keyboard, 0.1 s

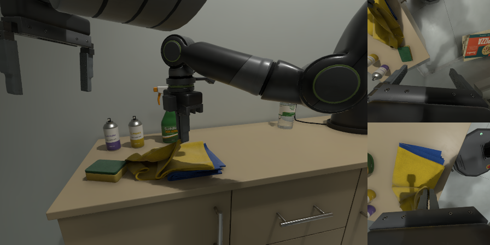R -8 172 445, 0 100 3, 54 3 -84, 4. L -226 20 324, -15 99 -4, -37 -9 -92, 110. Camera 286, -1 29 96, 100 4 0

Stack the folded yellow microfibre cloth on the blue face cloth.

R> d5 f1 s3 e3 z2
